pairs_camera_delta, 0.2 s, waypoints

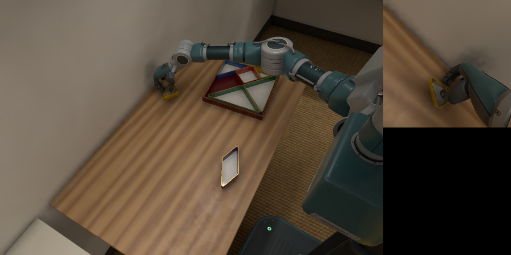R -107 -164 1215, 10 60 79, -93 -22 28, 20, tips 15 29 124, 24 64 125, 6 64 126, -10 40 66, -21 39 59. Camera 908, -3 -59 -81

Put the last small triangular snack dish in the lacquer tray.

position x=+1 y=+2 z=+2 rotation rx=-0.1 ry=-0.6 rz=-0.1 grip=-6 thumb thumb_x=+0 thumb_y=+5 thumb_z=+0 index index_x=+0 index_y=-5 index_z=+0 middle middle_x=+0 middle_y=-6 middle_z=+0 ring ring_x=+0 ring_y=+0 ring_z=+0 little little_x=+1 little_y=+0 little_z=+0
